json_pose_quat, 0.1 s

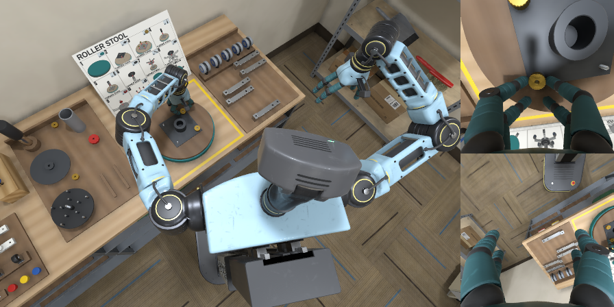R 376 -303 1192, 0 0 -100, 0 100 0, 112, tips 19 -66 131, 19 66 131, -19 66 131, -19 -66 131. L 582 199 848, 0 0 -100, -33 95 0, 25, tips 19 20 131, 19 -21 131, -19 -17 131, -19 17 131. Base. Camera -24 165 1861, 33 -14 -93, -16 -98 9
{"right": {"position": [0.376, -0.303, 1.192], "rotation": [0.001, 0.000, -1.000, -0.001], "gripper": 0.112, "thumb": [0.019, -0.066, 0.131], "index": [0.019, 0.066, 0.131], "middle": [-0.019, 0.066, 0.131], "ring": [-0.019, -0.066, 0.131]}, "left": {"position": [0.582, 0.199, 0.848], "rotation": [0.000, -0.166, 0.986, 0.001], "gripper": 0.025, "thumb": [0.019, 0.020, 0.131], "index": [0.019, -0.021, 0.131], "middle": [-0.019, -0.017, 0.131], "ring": [-0.019, 0.017, 0.131]}, "base": [0.000, 0.000, 0.000]}

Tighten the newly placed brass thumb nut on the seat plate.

{"right": {"position": [0.376, -0.304, 1.192], "rotation": [0.000, 0.000, -1.000, 0.000]}, "left": {"position": [0.582, 0.187, 0.849], "rotation": [0.000, 0.144, 0.990, 0.001], "gripper": 0.007, "thumb": [0.019, 0.012, 0.129], "index": [0.019, -0.008, 0.127], "middle": [-0.019, -0.008, 0.127], "ring": [-0.019, 0.007, 0.127]}}
